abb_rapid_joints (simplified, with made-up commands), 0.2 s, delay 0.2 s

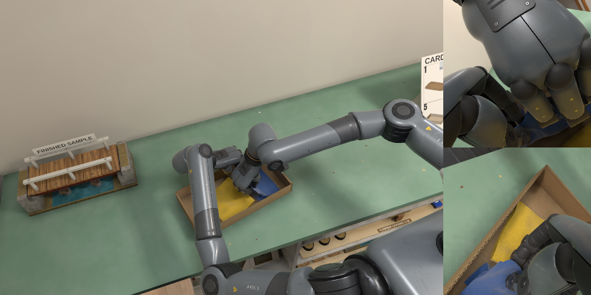R joints 95 13 -83 77 96 -62 -18, 512 196 61, 14 -31 -94, -12 94 -33, 0, tips 16 39 123, 24 55 124, 6 53 125, -13 48 121. L joints 32 44 -9 89 101 -86 -57, 585 205 62, 1 -34 -94, -12 93 -34, 0, tips 17 -36 123, 24 -52 125, 6 -52 126, -13 -47 121. Torso joints 615. Camera -50 464 1027, 60 -19 -77, -38 -92 -7
T_ROB_R: MoveAbsJ [94.9,13.1,-82.7,77.3,95.9,-62.1,-18.2], v10, fine, tool0;
T_ROB_R: g_MoveTo 0.0;
T_ROB_R: Set_thumb [16.1,39.0,123.0];
T_ROB_R: Set_index [24.2,55.3,124.0];
T_ROB_R: Set_middle [5.6,53.3,124.8];
T_ROB_R: Set_ring [-12.6,47.9,120.7];
T_ROB_L: MoveAbsJ [31.7,44.0,-9.0,88.6,100.6,-85.9,-57.3], v10, fine, tool0;
T_ROB_L: g_MoveTo 0.0;
T_ROB_L: Set_thumb [16.6,-35.9,123.3];
T_ROB_L: Set_index [23.9,-51.7,124.7];
T_ROB_L: Set_middle [5.6,-51.5,125.6];
T_ROB_L: Set_ring [-12.6,-47.5,121.2];
Set_torso [614.8];

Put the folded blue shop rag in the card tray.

T_ROB_R: MoveAbsJ [95.0,9.2,-83.7,73.3,95.3,-63.0,-18.3], v80, fine, tool0;
T_ROB_R: Set_thumb [18.9,54.6,117.9];
T_ROB_R: Set_index [23.4,48.3,121.4];
T_ROB_R: Set_middle [5.6,47.4,122.0];
T_ROB_R: Set_ring [-12.7,47.2,120.4];
T_ROB_L: MoveAbsJ [30.3,43.4,-7.7,86.5,101.8,-86.0,-60.8], v50, fine, tool0;
T_ROB_L: Set_thumb [19.1,-53.7,117.0];
T_ROB_L: Set_index [22.9,-40.3,119.9];
T_ROB_L: Set_middle [5.6,-43.4,121.5];
T_ROB_L: Set_ring [-13.1,-47.4,121.2];
